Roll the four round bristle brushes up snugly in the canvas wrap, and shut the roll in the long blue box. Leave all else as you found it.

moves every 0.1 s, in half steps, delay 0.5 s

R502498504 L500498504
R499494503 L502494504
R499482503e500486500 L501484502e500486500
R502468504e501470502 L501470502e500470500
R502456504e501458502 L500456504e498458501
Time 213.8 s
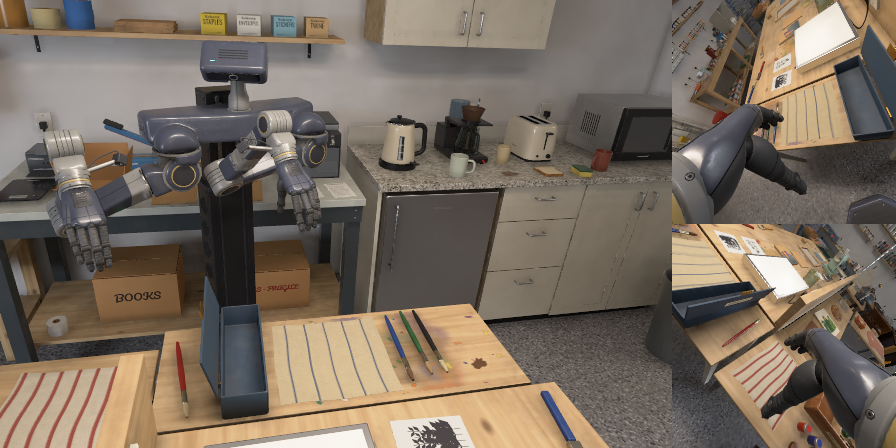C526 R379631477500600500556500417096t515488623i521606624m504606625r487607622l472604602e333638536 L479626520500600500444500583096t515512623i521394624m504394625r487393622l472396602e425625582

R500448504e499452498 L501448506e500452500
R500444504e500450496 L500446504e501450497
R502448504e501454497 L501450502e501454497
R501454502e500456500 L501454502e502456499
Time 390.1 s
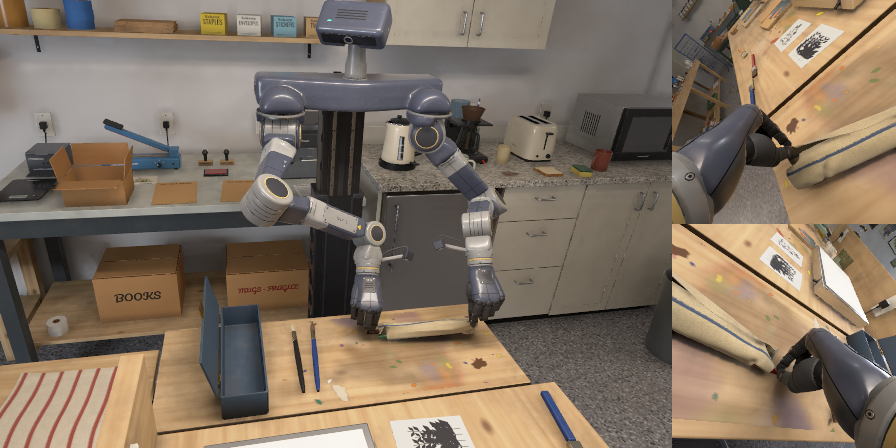C526 R531689493500600499498499400000t513543623i517552625m507544570r490541561l478540556e466604494 L593677487500600500490500599000t514461625i517448626m506455563r490457556l478458551e623640583

R499462503t503495501i499505500l500500502
R494452501t501490500i499510500r500500502e490472494
R494456501r500500501e490472494
R496474502l501500501e494484497
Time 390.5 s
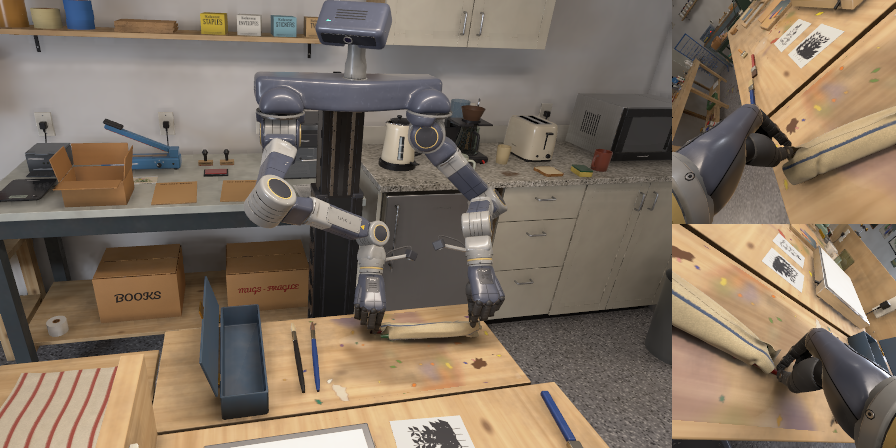C526 R534689493500600500498500400000t512541624i517552625m507544571r490541562l478540556e469605494 L593677487500600500490500599000t514461625i517448626m506455563r490457556l478458551e623640583

R496490502e499490498
Re500498500
Rl500499501
hold
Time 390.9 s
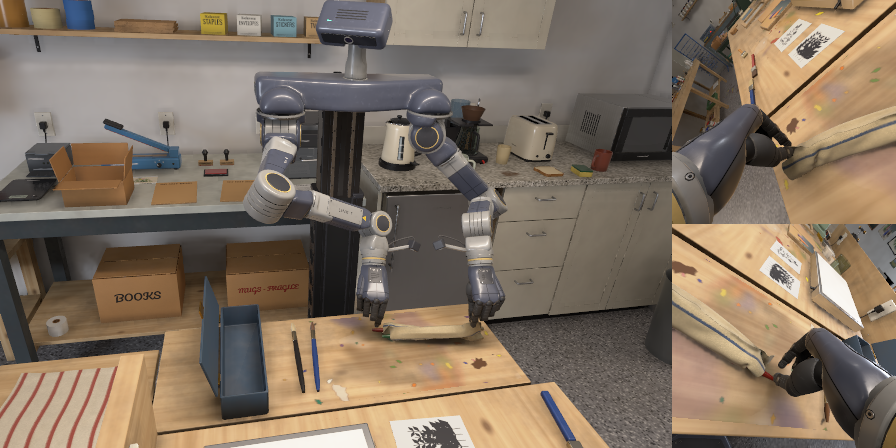C526 R534681493500600500498500400004t515533624i516560625m507544574r490540565l478540558e468601494 L593676487500600500490500599000t514461625i517448626m506455563r490457556l478458551e623640584

hold
hold
hold
hold
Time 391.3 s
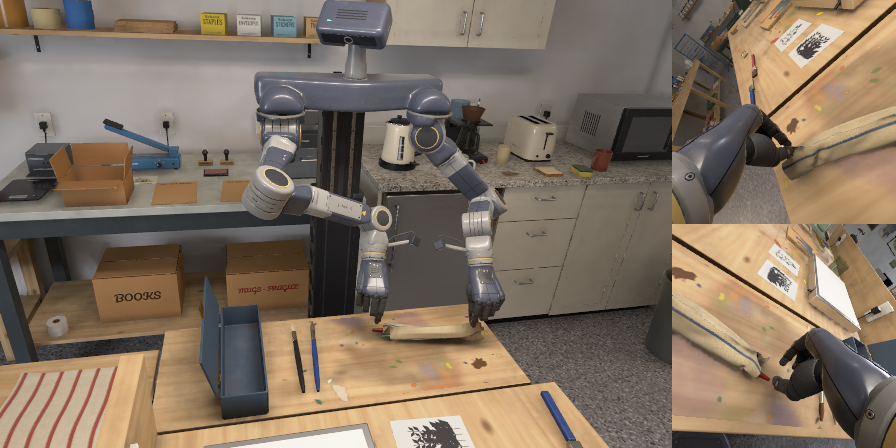C526 R534679493500600500498500400009t515529624i515564625m507544574r490540566l479540559e467599493 L593677487500600500490500599000t514461625i517448626m506455563r490457556l478458551e623640584

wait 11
L494488505
L489480508
L487476509
L487476509
L485474510
L485476510
L487476509
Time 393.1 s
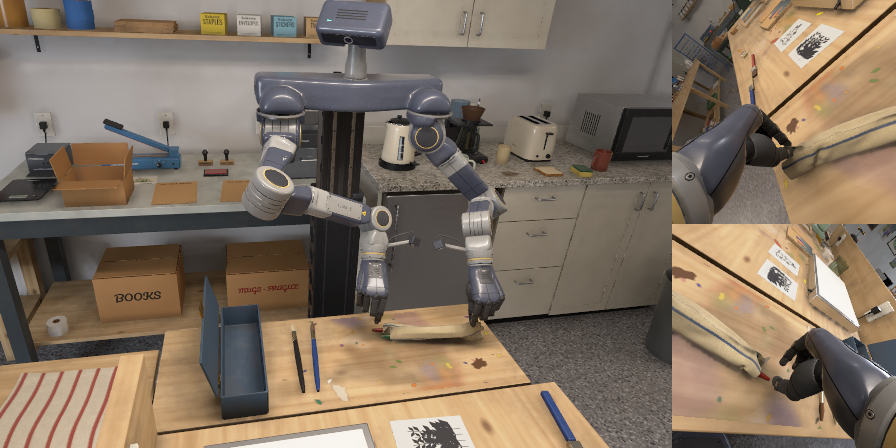C526 R534679493500600500498500400009t515529624i515564625m507544574r490540566l479539560e467599493 L593676487500600500490500599000t514461625i517448626m506455563r490457556l478458551e624640583

L489478508
L492486506
hold
hold
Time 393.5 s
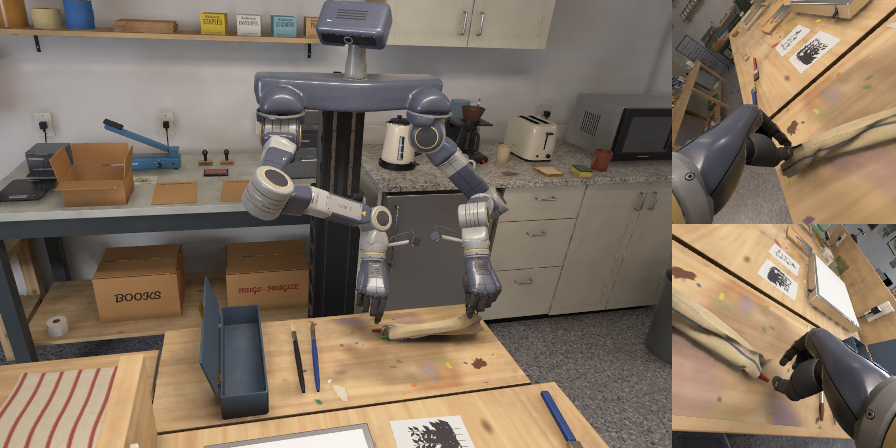C526 R534679493500600500498500400009t515529624i515564625m507544574r490540566l479539560e467599493 L590671489500600500490500599000t514461625i517448626m506455563r490457556l478458551e624639583

hold
hold
hold
hold
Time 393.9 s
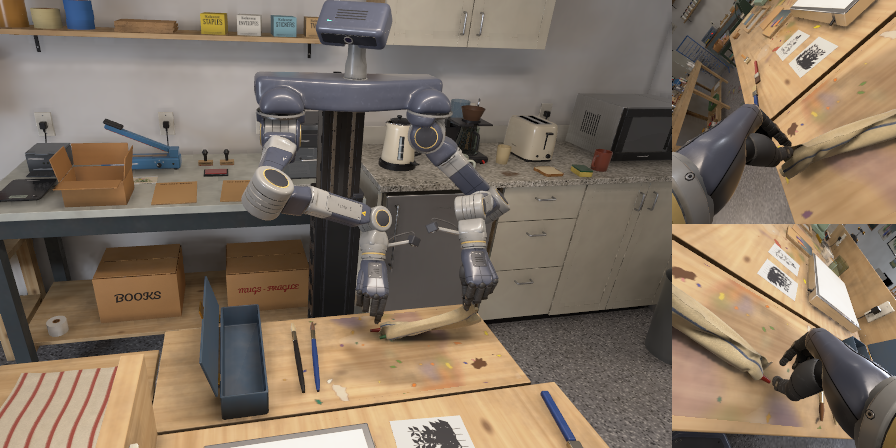C526 R534679493500600500498500400009t515529624i515564625m507544574r490540566l479539560e467599493 L588667490500600500490500599000t514461625i517448626m506455563r490457556l478458551e624638581

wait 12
L499516498
L501534497
L501540497e493508508
L500538496
L501538493
L501536488
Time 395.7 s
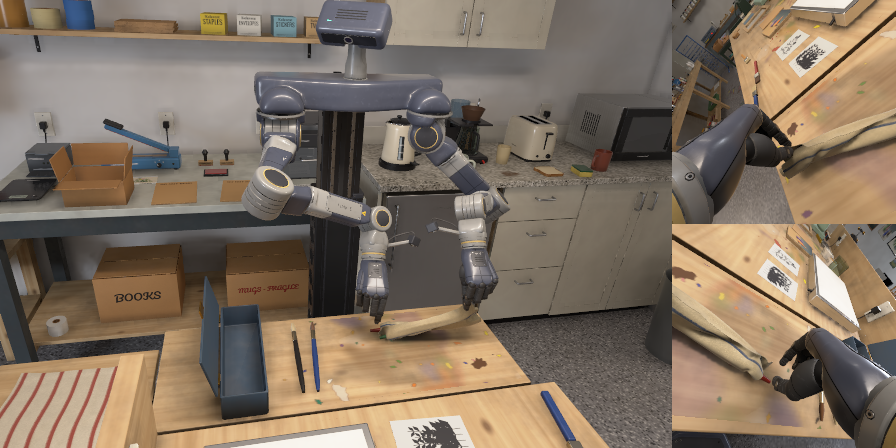C526 R534679493500600500498500400009t515529624i515564625m507544574r490540566l479539560e467599493 L588667490500600500490500599000t514461625i517448626m506455563r490457556l478458551e624638581

L499528485
L499522480
L500520478
L500518478
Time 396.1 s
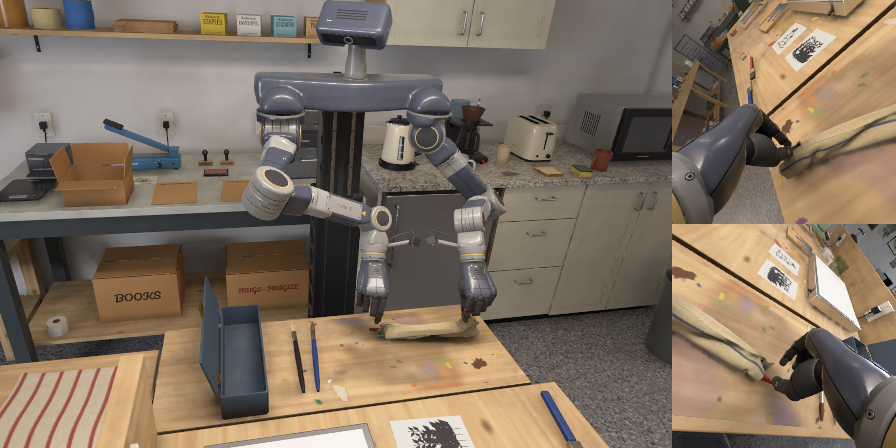C526 R534679493500600500498500400009t515529624i515564625m507544574r490540566l479539560e467599493 L589677489500600500490500600000t514461625i517448626m506455563r490457556l478458551e622641584

L498516479
L498514479
L500514478
L499514480
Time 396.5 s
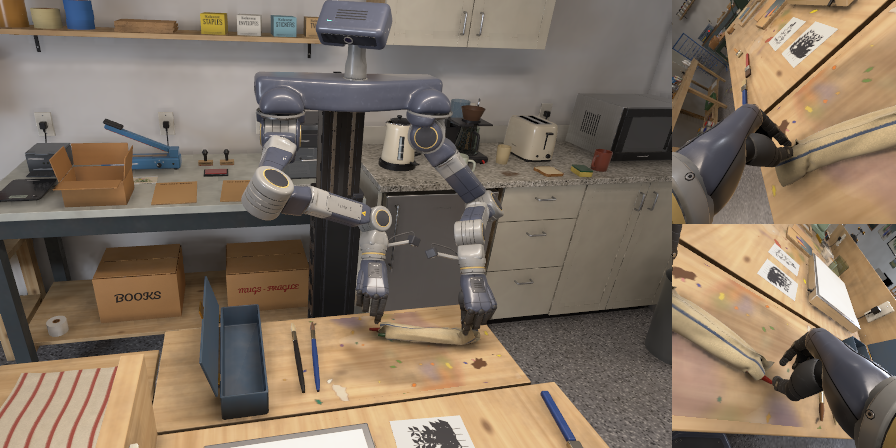C526 R534679493500600500498500400009t515529624i515564625m507544574r490540566l479539560e467599493 L589682485500600500490500599000t514461625i517448626m506455563r490457556l478458551e621642582

L499508489
L499502498
R499500503
hold
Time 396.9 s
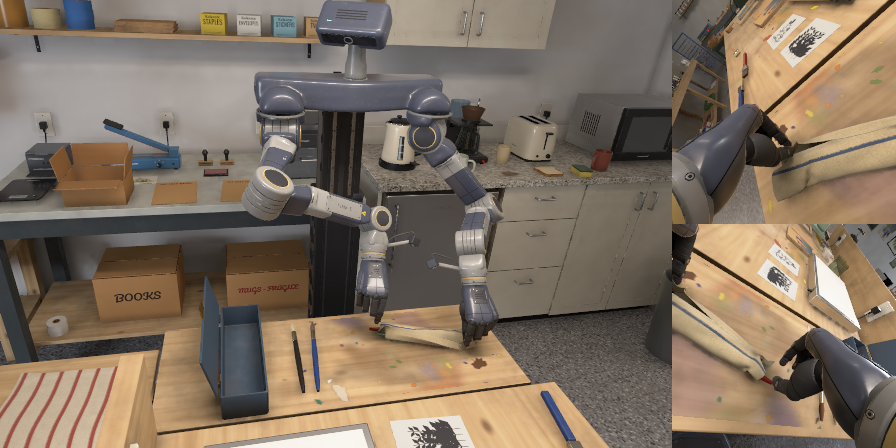C526 R534679493500600500498500400009t515529624i515564625m507544574r490540566l479539560e467599493 L589687479500600500490500599000t514461625i517448626m506455563r490457556l478458551e620642577

L498498501
hold
hold
hold
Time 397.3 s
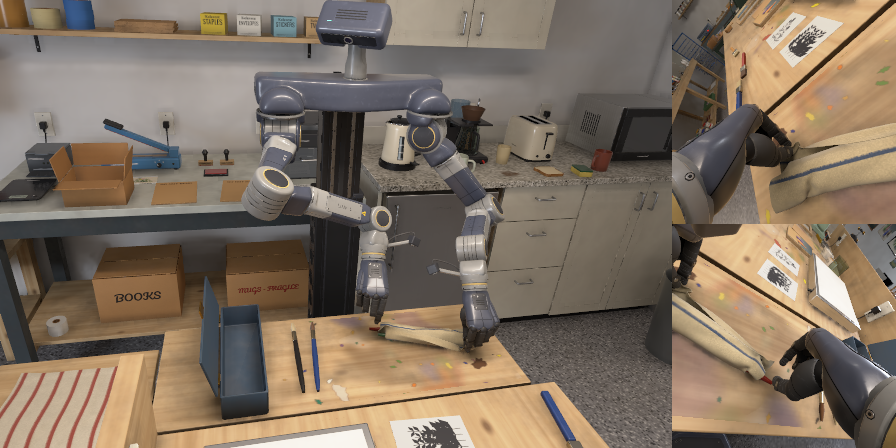C526 R534679493500600500498500400009t515529624i515564625m507544574r490540566l479539560e467599493 L589688477500600500490500599000t514461625i517448626m506455563r490457556l478458551e619642575

hold
hold
hold
hold
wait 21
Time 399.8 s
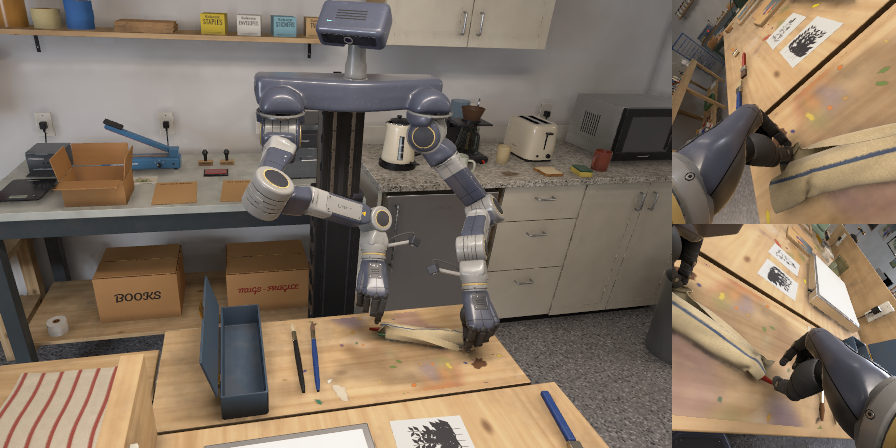C526 R534679493500600500498500400009t515529624i515564625m507544574r490540566l479539560e467599493 L589688477500600500490500599000t514461625i517448626m506455563r490457556l478458551e619642575

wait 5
R514502493
R528504485t500504499i500495499m500500499r500500499l500501499
R529510487t500502500i500498500m500500501r499500500l501500500
R522514491t500503499i500497499m499500500r500501500
R513518495t500500501i500501501m499500501r500500501
R502520499t500501500i500498500r501500500e508508503
R496520502t501505499i501494499m500500498r500500498l500500498e505506502
R498518501t500500501i500501500m501500500r499500500l500501500e504510503
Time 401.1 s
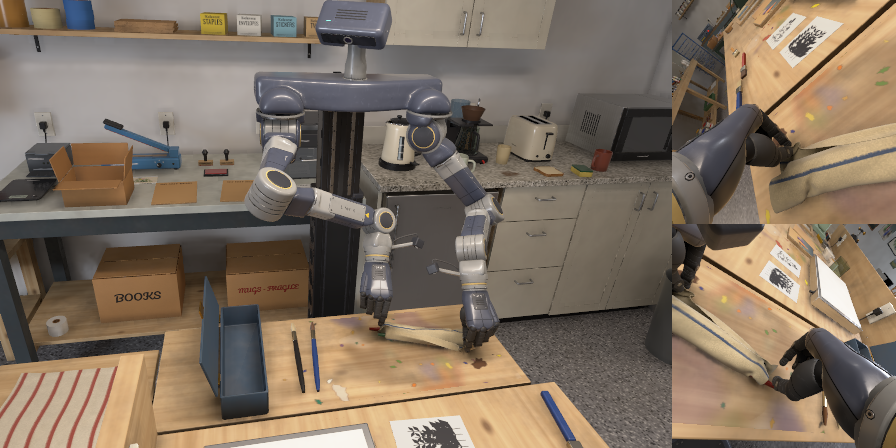C526 R537680492500600500498500400009t515530624i515563625m507544574r490540566l478539560e470600493 L589688477500600500490500599000t514461625i517448626m506455563r490457556l478458551e619642575

R499510503t500499501r499500500e501508502
Ri499504501m500500501r500500501l500500501
hold
Rt500505500i500496500
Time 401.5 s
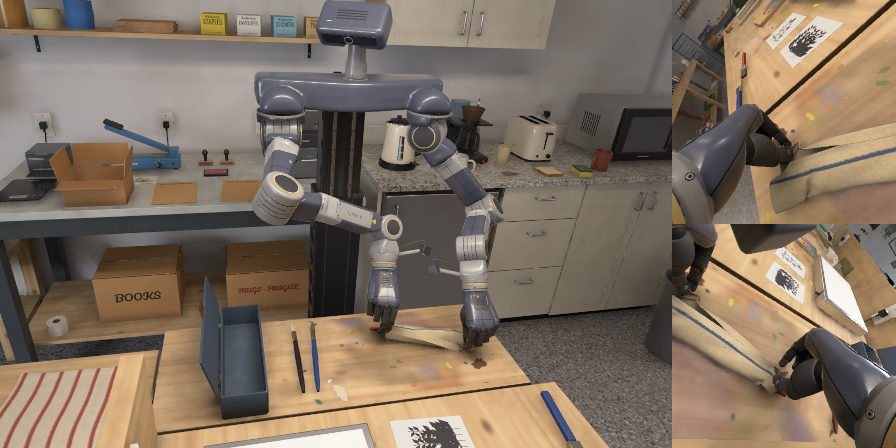C526 R540684490500600500498500400006t515532624i516561625m506544574r490540566l479539560e473602494 L589688477500600500490500599000t514461625i517448626m506455563r490457556l478458551e619642575

Rt500506500i501495500
Rt500506500i501495500
Rt500505500i501495500
Rt500505500i501495500
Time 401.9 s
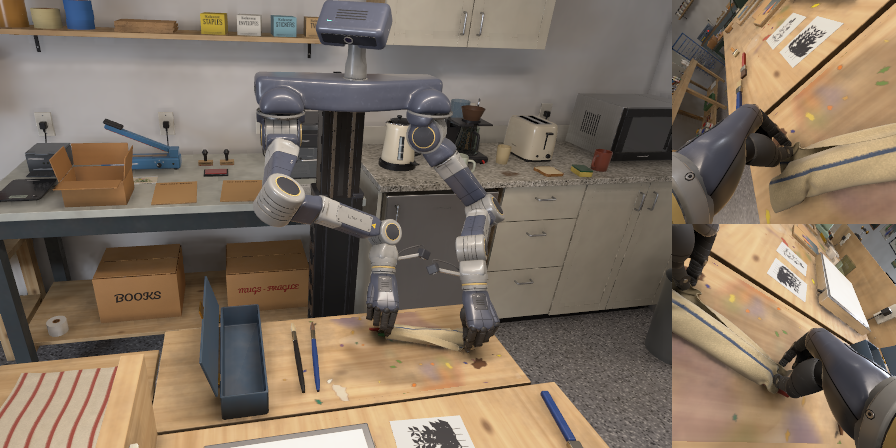C526 R540686490500600500498500400005t515532625i516562625m507544574r490540566l479539560e473604494 L589688477500600500490500599000t514461625i517448626m506455563r490457556l478458551e619642575

Rt500505500i501494500
Rt500507499i501494499
Ri501493498
Rt500507499i500495499
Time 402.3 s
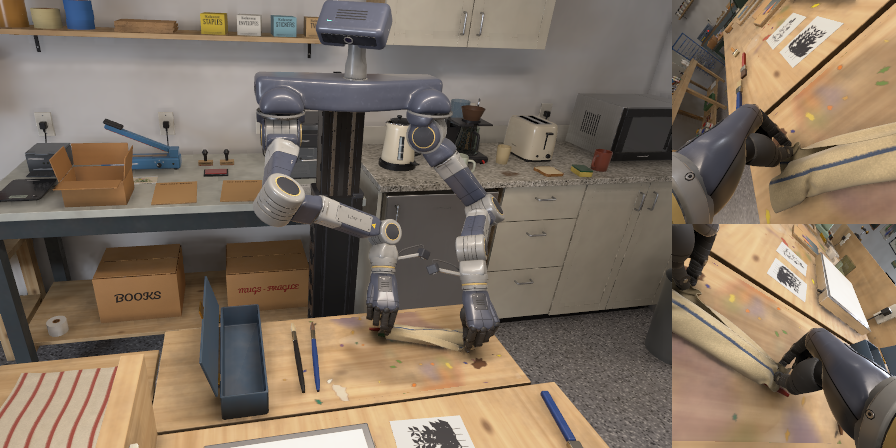C526 R540686490500600500498500400000t515537625i516557626m506544574r490540566l479539560e473604494 L589688477500600500490500599000t514461625i517448626m506455563r490457556l478458551e619642575

Rt500507497i500492497l500500499
Rt501512496i502488496m500500497r500500497l500500498
R498500501t502515494i503484494l501500497
Rm500500497r500500497
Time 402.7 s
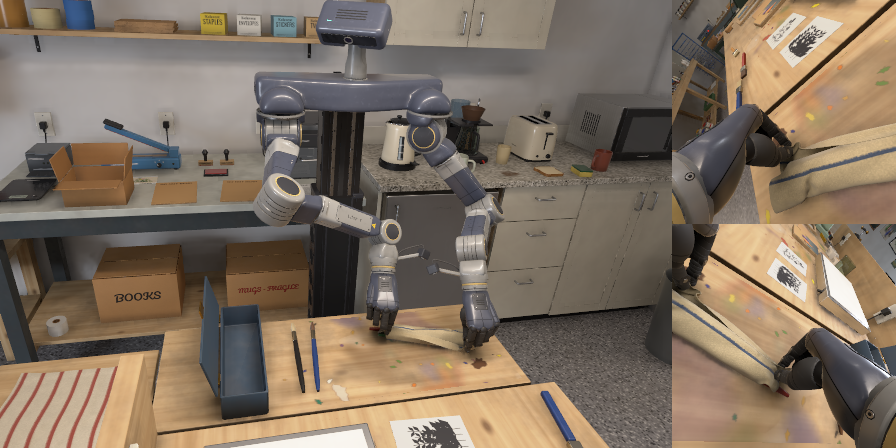C526 R540686490500600500498500400000t515540626i517554626m506544574r490540566l479539560e473604494 L589688477500600500490500599000t514461625i517448626m506455563r490457556l478458551e619642575

Rm500500497r500500497l501501497
Rm500500497r500500497
Ri501486495m500500497l500500498
Rm500500497r500500497l500500498
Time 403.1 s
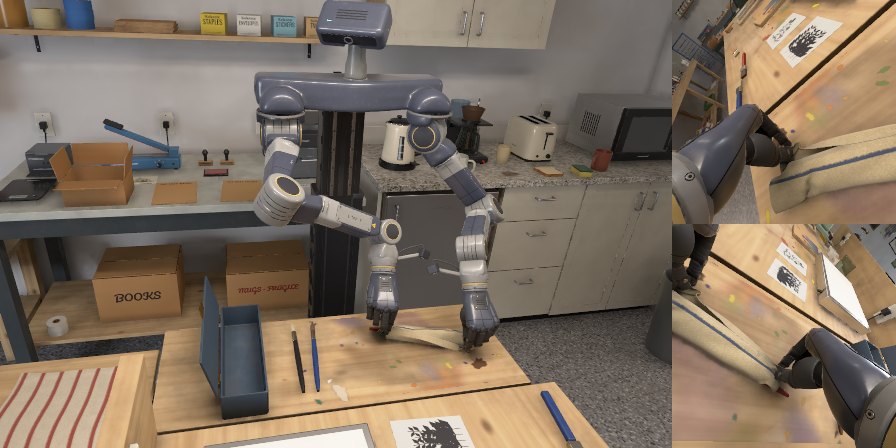C526 R540686490500600500498500400000t515540625i516554626m506544574r490540565l479539559e473604494 L589688477500600500490500599000t514461625i517448626m506455563r490457556l478458551e619642575

Rm500500497l500500498
Rm500500497r500501497l500501498
Rm500500497l500501498
hold
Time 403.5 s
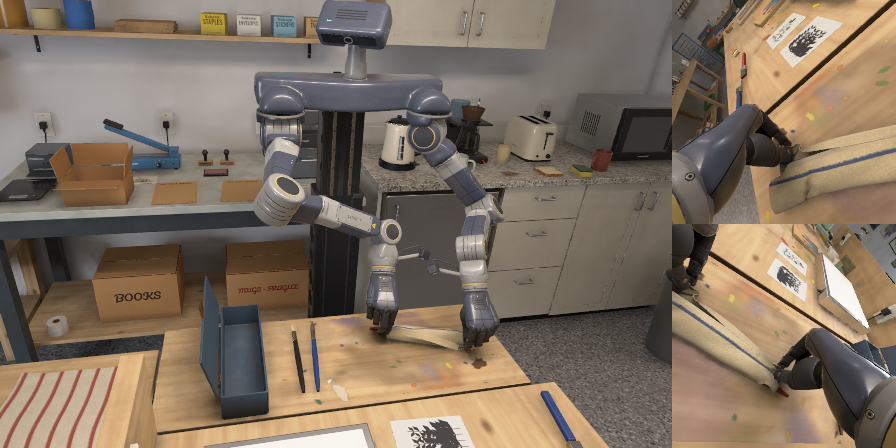C526 R540686490500600500498500400000t516540625i518553626m506544569r490540561l479540555e473604494 L589688477500600500490500599000t514461625i517448626m506455563r490457556l478458551e619642575

Rm500501498r499501499l500501499
Rl500501499
hold
Rr500501499
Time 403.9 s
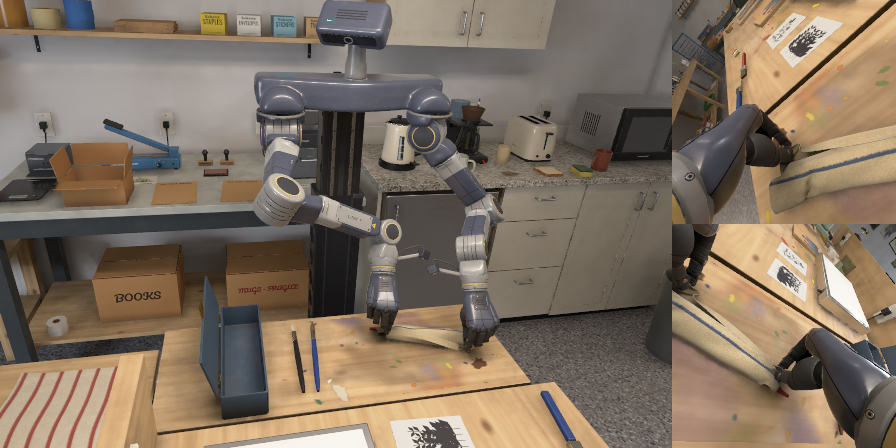C526 R540686490500600500498500400000t515540625i516552626m506544566r490540558l479540553e473604494 L589688477500600500490500599000t514461625i517448626m506455563r490457556l478458551e619642575

hold
Rr500502499
L501494506
L506484515e511492508
R499494503 L508474520
R497486504 L510470524
R497480504 L509472525
R497478504 L505472522
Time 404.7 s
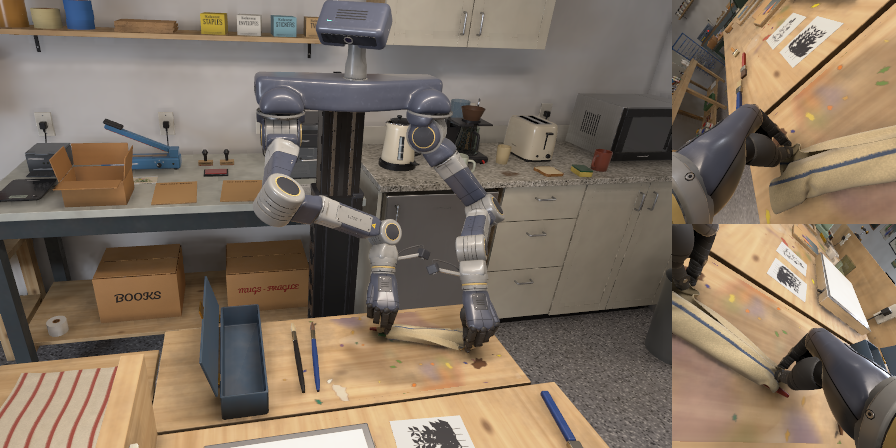C526 R540686490500600500498500400000t515540625i516552626m506545563r490542556l478542551e473604494 L589688477500600500490500599000t514461625i517448626m506455563r490457556l478458551e619642575

R497478504 L504470520
R497478504e501484497 L504468520
R497478504 L501468520
R498478505 L501468520
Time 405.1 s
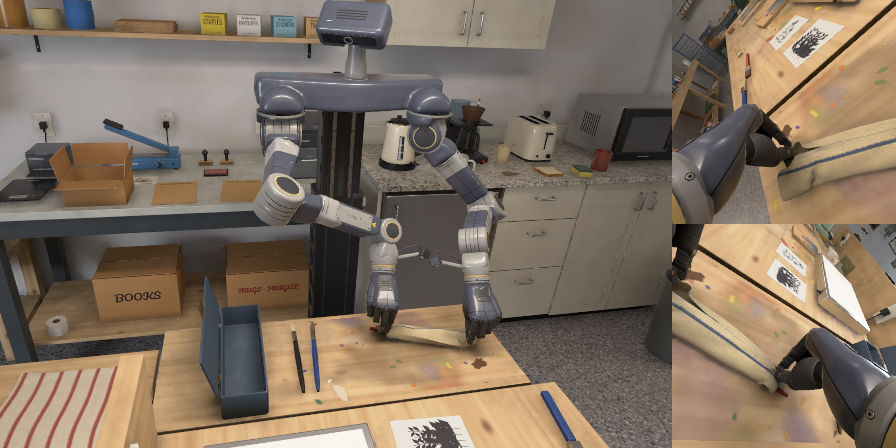C526 R540684490500600500498500400000t515540625i516552626m506545563r490543556l478542551e473603494 L591683482500600500490500599000t514461625i517448626m506455563r490457556l478458551e622641580

R498478505 L499474516
R497478504 L498486510
R496482502
hold
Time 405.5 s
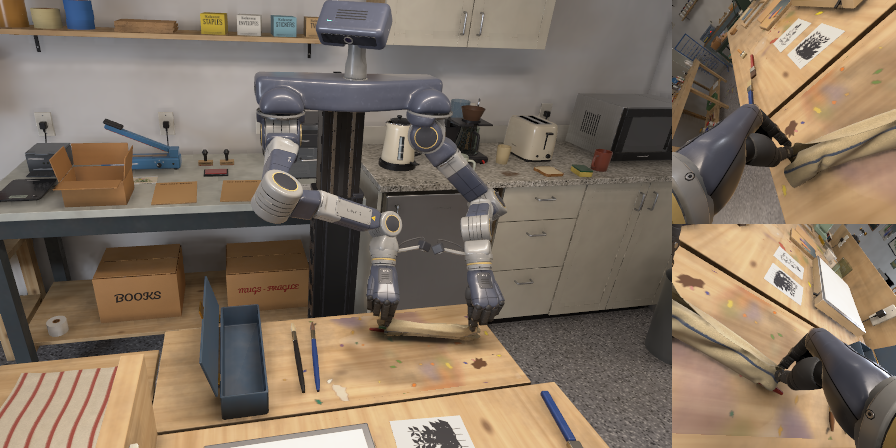C526 R540680491500600500498500400000t515540625i516552626m506545563r490543556l478542551e472600494 L592677485500600500490500599000t514461625i517448626m506455563r490457556l478458551e623640582

hold
hold
hold
hold
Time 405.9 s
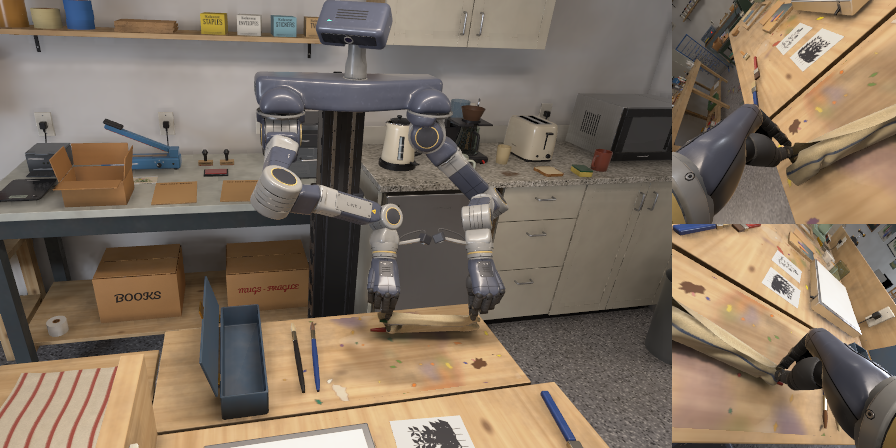C526 R540676491500600500498500400000t515540625i516552626m506545563r490543556l478542551e472598493 L593672488500600500490500599000t514461625i517448626m506455563r490457556l478458551e624639584

hold
L496498502
hold
hold
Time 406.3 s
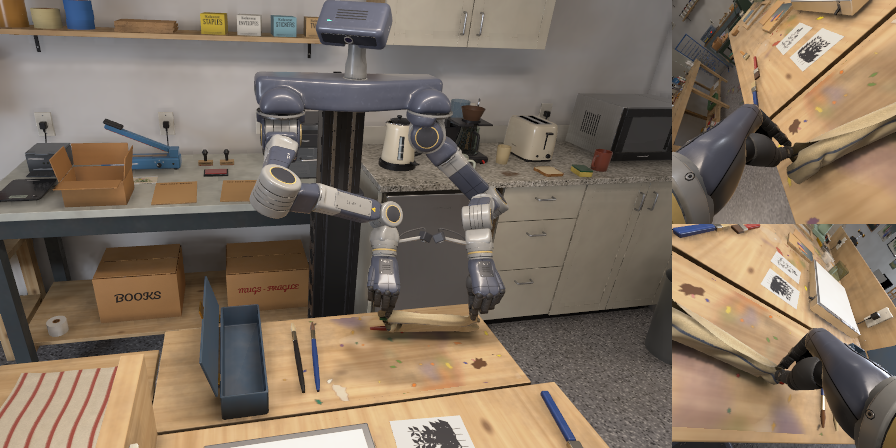C526 R540675491500600500498500400000t515540625i516552626m506545563r490543556l478542551e471598493 L593672488500600500490500599000t514461625i517448626m506455563r490457556l478458551e624639583

hold
R484504491503498492500 L487504498497502508500
R469508480502494483500e432496500 L478510493495504516500
R462508475502492478500e416496504 L476512492494504519500
R463510477503494480500e418498507 L474514493496506518500
R467512477502494483500t502515495e431502511 L477518490498506517500
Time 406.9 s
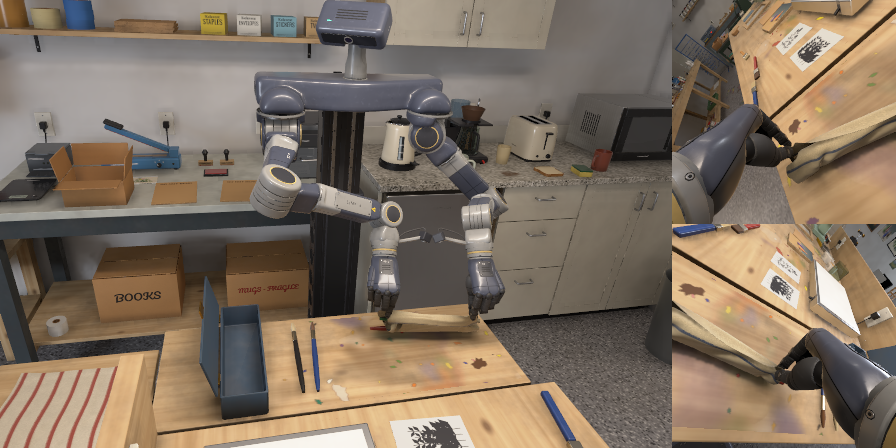C526 R540675491500600500498500400000t515540625i516552626m506545563r490543556l478542551e471598493 L592672488500600500490500599000t514461625i517448626m506455563r490457556l478458551e624639583

R474514477501496486500 L484520486496504514500
R483520477503498492500 L492520484497502508500e496502493
R493522479500498496500 L496522484e498498488
R497522481 L497524481e496500484
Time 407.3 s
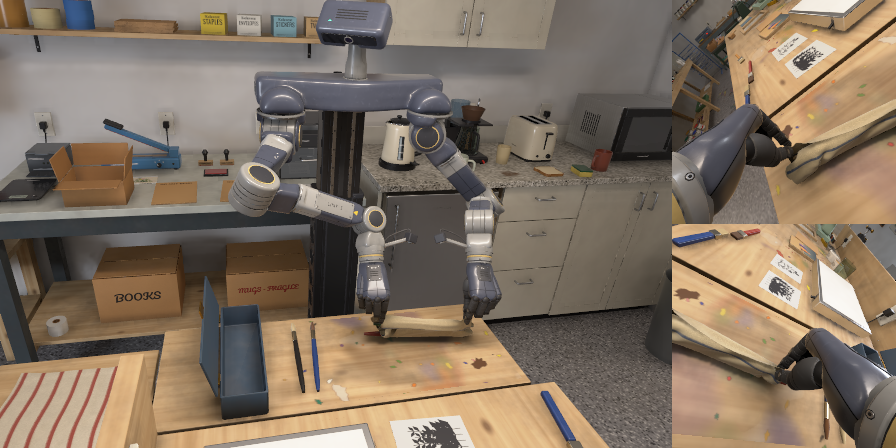C526 R535677487512599502502502400000t514540625i517552626m506545563r490543556l478542551e460597493 L588675487488599497493502600000t514461625i517448626m506455563r490457556l478458551e622641585

R497522481 L497524481498498501500e496504484
R497520481 L498522483e496504484
R498518483 L499522485
R499512489 L497512490
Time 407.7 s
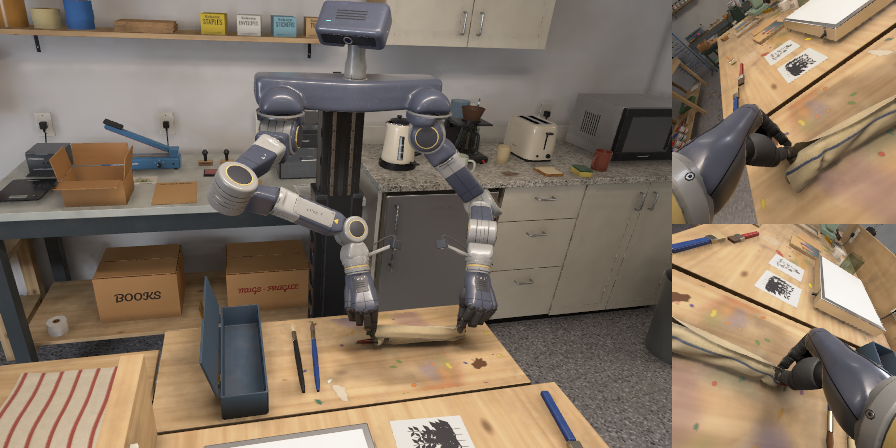C526 R531680482520598504505503400000t514540625i517552626m506545563r490543556l478542551e448598496 L585679483480598497495503600000t514461625i517448626m506455563r490457556l478458551e621643585

hold
L499498503
hold
hold
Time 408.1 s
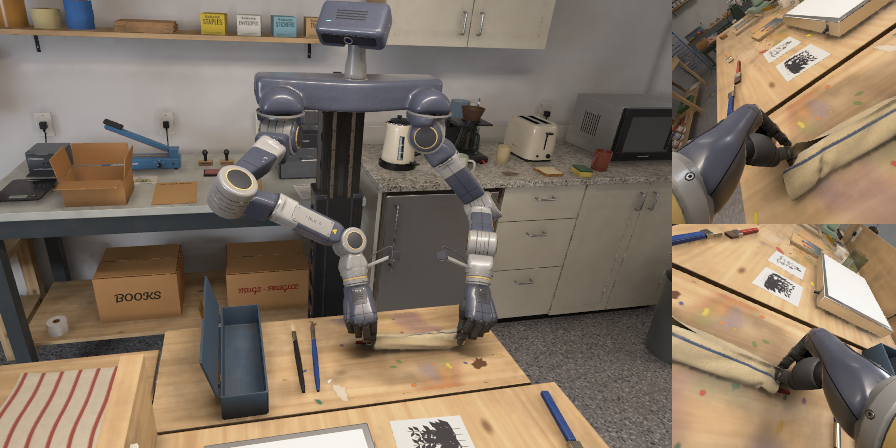C526 R530685477520598504505503400000t514540625i517552626m506545563r490543556l478542551e447601496 L584685479480598496495503600000t514461625i517448626m506455563r490457556l478458551e620643582

hold
hold
hold
hold
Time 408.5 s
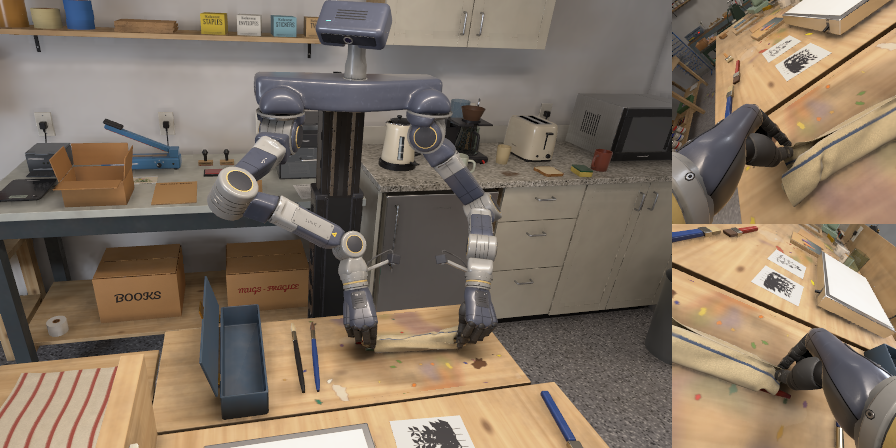C526 R530686476520598504505503400000t514540625i517552626m506545563r490543556l478542551e448602496 L584686478480598496495503600000t514461625i517448626m506455563r490457556l478458551e619643581

hold
hold
hold
hold
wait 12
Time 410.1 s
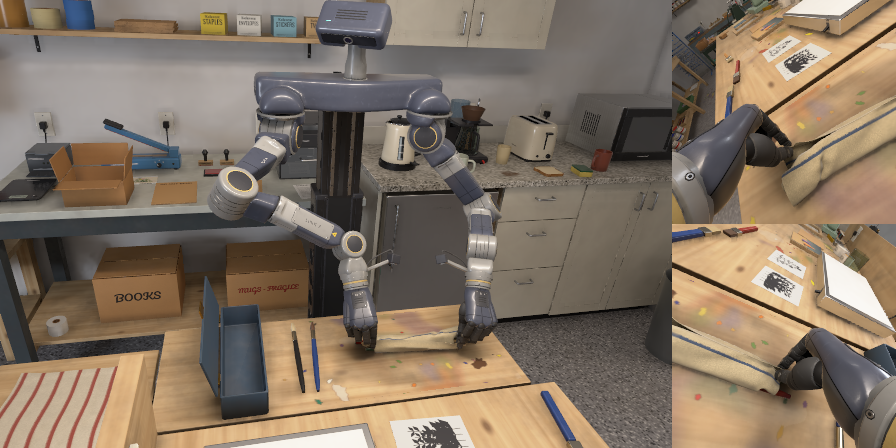C526 R530686476520598504505503400000t514540625i517552626m506545563r490543556l478542551e448602496 L584686478480598496495503600000t514461625i517448626m506455563r490457556l478458551e619643581

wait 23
L501500502499502507500
R499496503t502512496i502491497m500500502r500499501l500499501 L501500502498502513500
R499478503t501502498i500500499m500499506r500498504l501499504 L504500503497500515500
R505460504502500499500t501500499i500502500m500497509r500499506l500499505 L502500504497500515500
R530464514506496495500t500491499i498511499m500499508r500498508l501498507e512480493 L502498504497500515500
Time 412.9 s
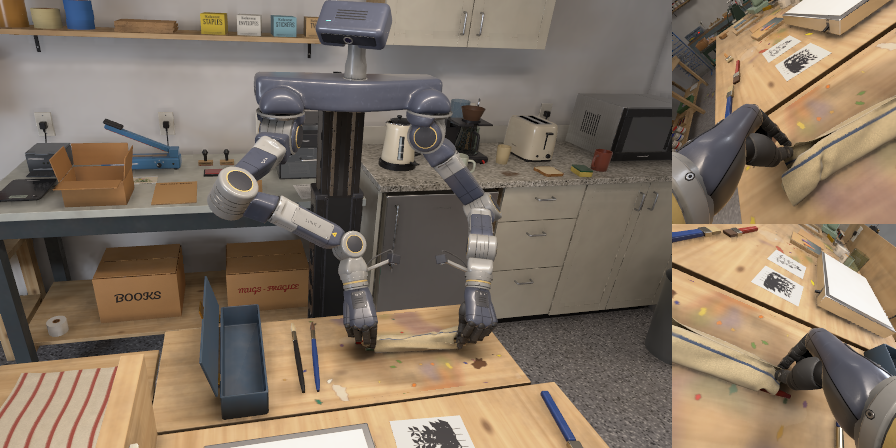C526 R530686476520598504505503400000t514540625i517552626m506545563r490543556l478542551e448602496 L584686478480598496495503600000t514461625i517448626m506455563r490457556l478458551e619643581

R555478523511492490500t500496500i499505500m500500506e528494492 L503498501497500515500
R569490529511492487500t500489499i498512499m500500502e535508493 L503500501498500517500
R575498531513492486500t500496500i499504500m500500502r500500502e542514494 L504500503497500515500
R575498531512490485500t500492500i499508500l500500501e541518496 L502500504497500508500
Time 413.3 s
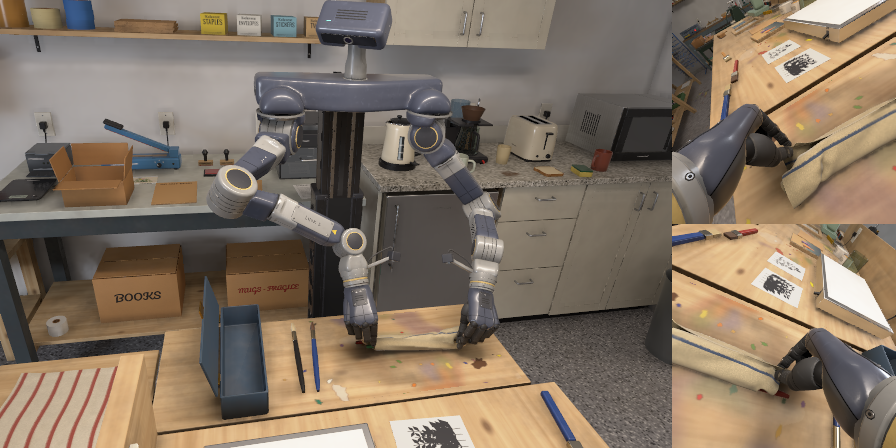C526 R530683476521598504505503400000t515539625i517553626m506544567r490542558l478541553e447601496 L584686478471595495495504600000t514461625i517448626m506455563r490457556l478458551e619644582

R572498530512490485500t500496500i500504500e538518498 L498498501499500503500
R564506527511492487500t500495500i500505500e536518499 L496498502
R553514524508492489500
R530518514503496494500
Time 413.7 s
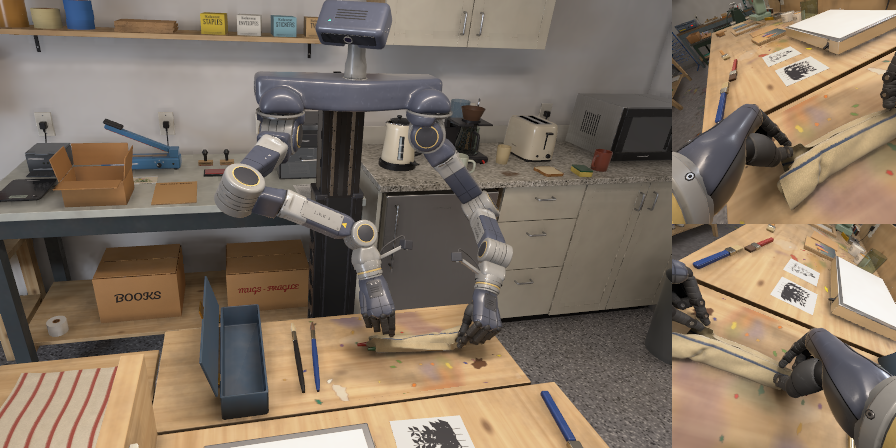C526 R543679481527595512511510401005t515532624i515562625m506543574r490540565l479539559e452599495 L585686478459591493494505600000t514461625i517448626m506455563r490457556l478458551e619644585

R510522506
R498524501
R496526502
R496524502
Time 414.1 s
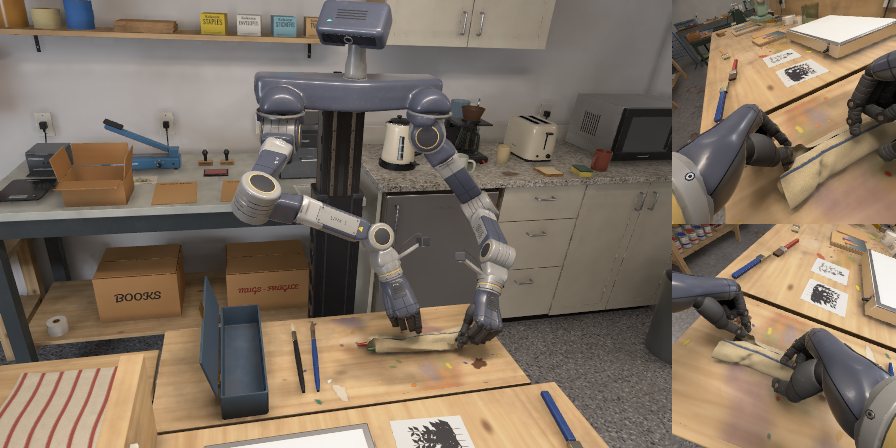C526 R560681488536590524520517404015t515526624i515568625m506543575r490540566l479539560e462604494 L585686478457590492494506600000t514461625i517448626m506455563r490457556l478458551e619644585

R499522503
R498514501e503502501
Ri499502500
R496502502502500499500
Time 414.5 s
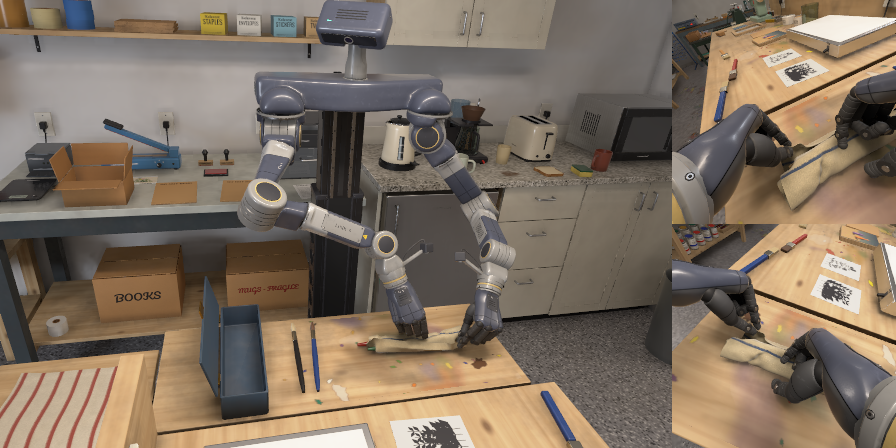C526 R562685489537590524520518404016t515525624i515569625m506543575r490540566l479539560e464607495 L585686478457590492494506600000t514461625i517448626m506455563r490457556l478458551e619644586

Ri499503501
hold
hold
hold
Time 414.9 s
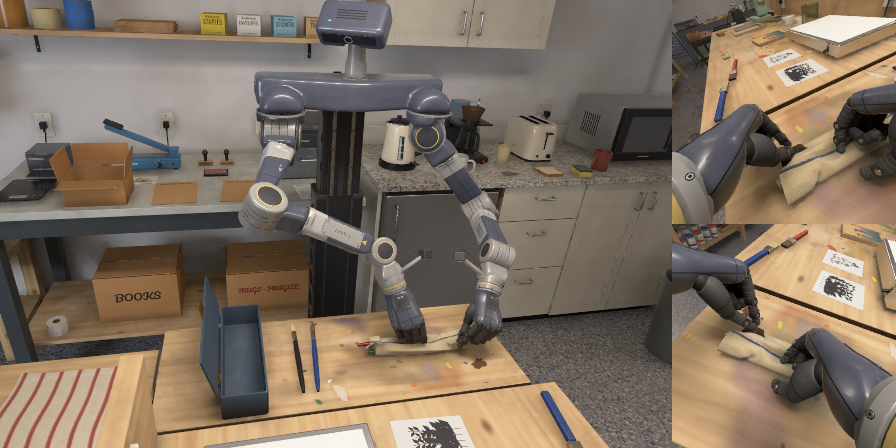C526 R562689489537590524520517404015t515525624i516568625m506543575r490540566l479539560e464610496 L585686478457590492494506600000t514461625i517448626m506455563r490457556l478458551e619644585

hold
Ri499503500
hold
hold
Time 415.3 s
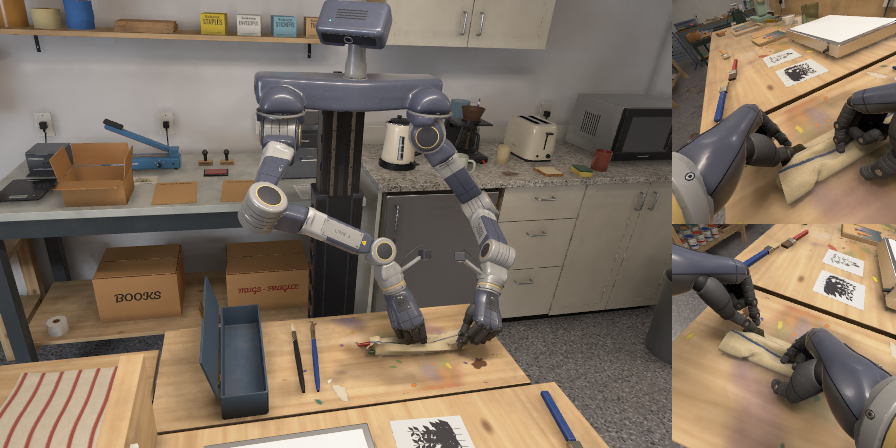C526 R562689489537589524521518404016t515525624i515569626m506543575r490540566l479539560e464610496 L585686478457590492494506600000t514461625i517448626m506455563r490457556l478458551e619644585

hold
hold
hold
hold
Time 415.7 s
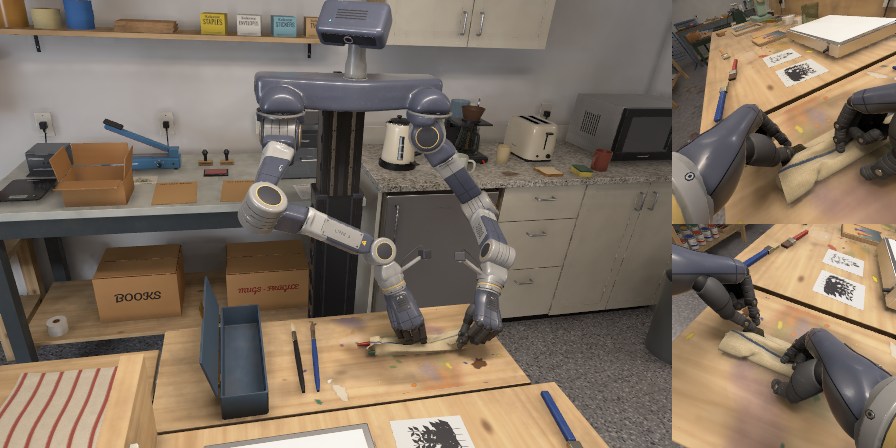C526 R562689489537589524521518404016t515525624i515569625m506543575r490540566l479539560e464610496 L585686478457590492494506600000t514461625i517448626m506455563r490457556l478458551e619644585

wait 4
L501492506
L504484512
L505482513
L502482512
L502482512
L504480512
L500480509
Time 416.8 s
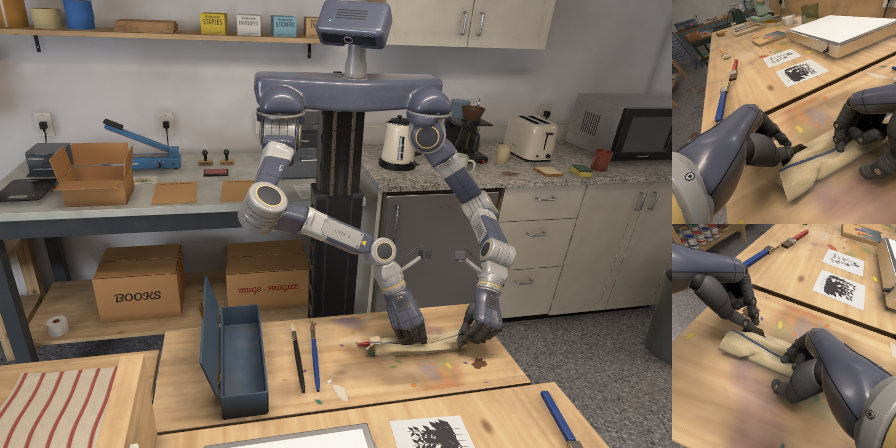C526 R562689489537589524521518404016t515525624i515569625m506543575r490540566l479539560e464610496 L585685479457590492494506600000t514461625i517448626m506455563r490457556l478458551e619644586

R496504502501500502500 L499480507
L497480508
L497480508
L495480507e510492502
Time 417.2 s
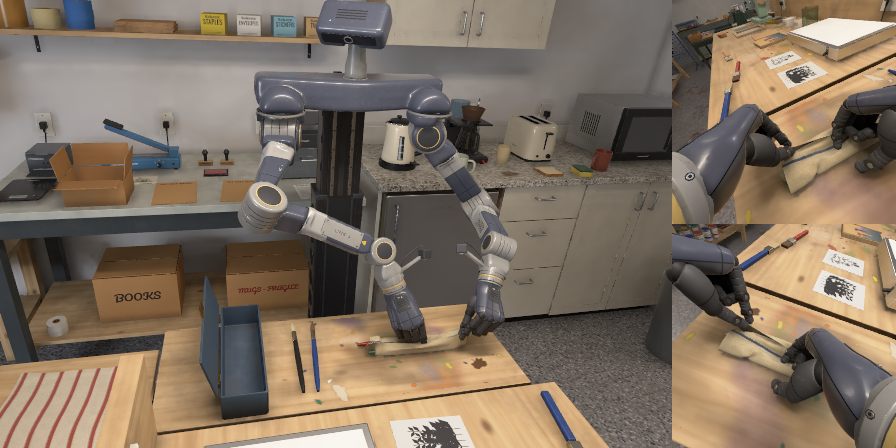C526 R562689489537589524521518404016t515525624i515569625m506543575r490540566l479539560e464610496 L586682481457590492494506600000t514461625i517449626m506455563r490457556l478458551e619644588

R496508500i499505501 L495478507
L497478506
Ri498508501 L497480506
Ri498510501
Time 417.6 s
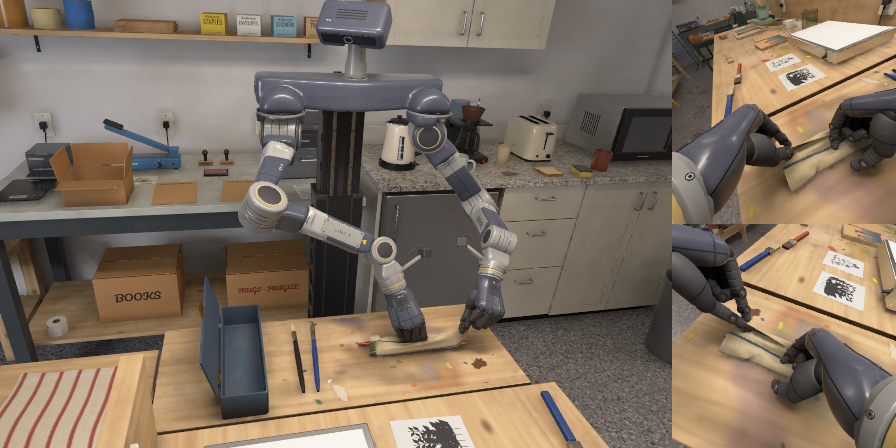C526 R562688489537590524521517404015t515525624i515567625m506543575r490540566l479539560e464609496 L586678483457590492494506600000t513460625i517448626m506455563r490457556l478458551e620643590

Ri497511501 L499494503
Ri497512501
Ri497512501
Ri497513501
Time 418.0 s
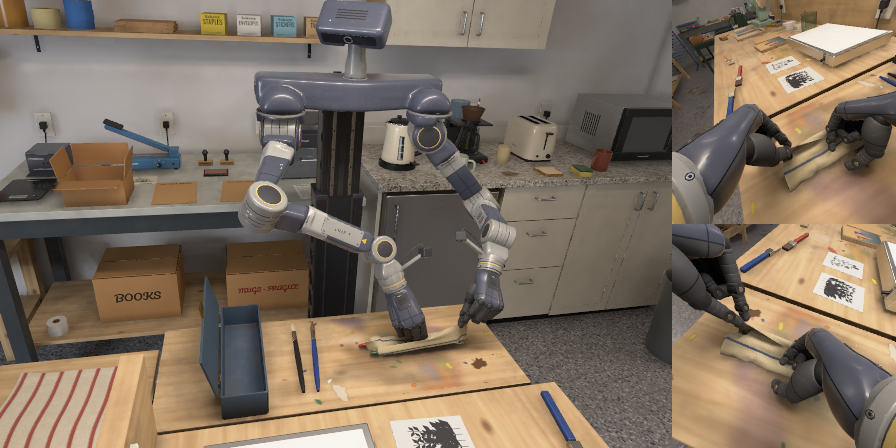C526 R562688489538590524521517404014t515525624i516564625m506543575r490540566l479539560e464609496 L585674484457590492494506600000t513460625i517449626m506455563r490457556l478458551e621642590

hold
Ri497513502
hold
Ri497513501
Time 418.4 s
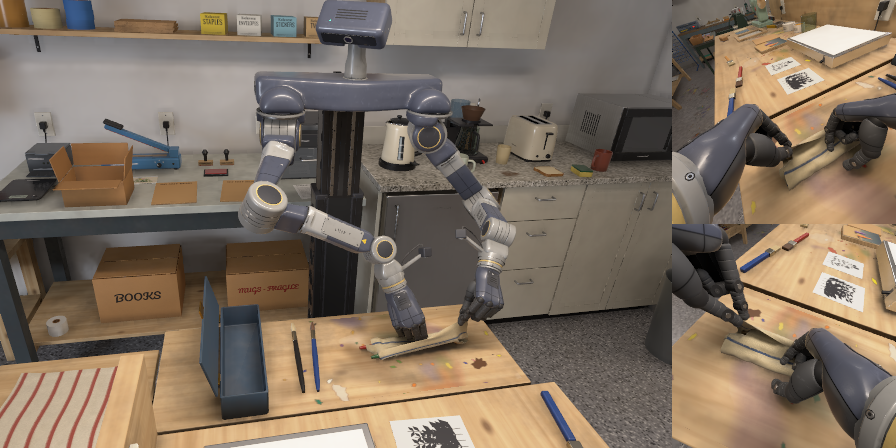C526 R562688489538590524521517404015t515525624i515566625m506543575r490540566l479539560e464609496 L585674484457590492494506600000t513460625i517449626m506455563r490457556l478458551e621642591

Ri498512501
hold
Ri498510501
hold
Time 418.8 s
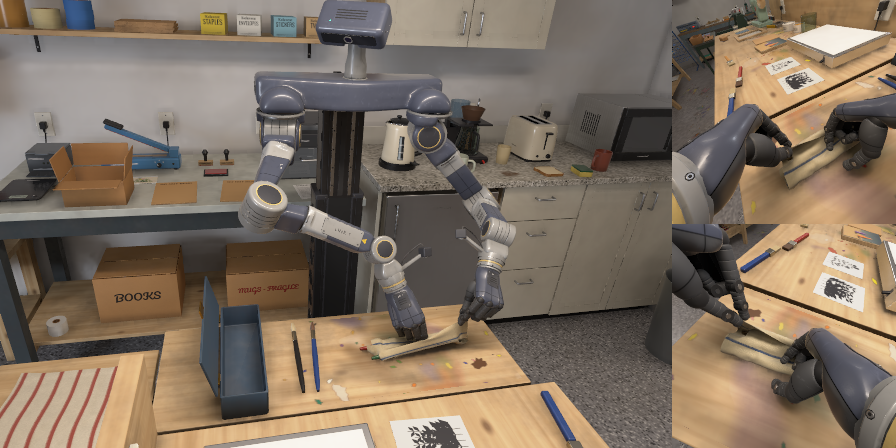C526 R562688489538590524521517404016t515525624i515568625m506543575r490540566l479539560e464609496 L585674484457590492494506600000t512460625i517449626m506455563r490457556l478458551e621642590

Ri497508500
hold
Ri498507500
Ri498507500
